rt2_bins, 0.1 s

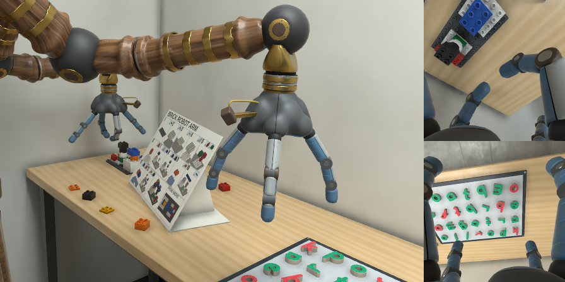R 630 26 269, 0 0 -100, 0 100 0, 195, tips 0 -110 179, 109 0 179, 0 109 179, -109 0 179. L 3 751 127, 0 2 -100, 74 -67 -1, 29, tips 0 24 162, 143 0 160, 0 -24 163, -145 0 158. Base. Camera 635 -711 540, -16 96 -25, 98 17 5

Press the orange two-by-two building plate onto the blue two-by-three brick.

0 128 128 128 128 128 128 0 128 128 128 128 128 128 128 128 128 128 128 128 125 108 125 128 128 128 217 128 128 128 128 128 128 128 128 128 128 128 128 128 128 128
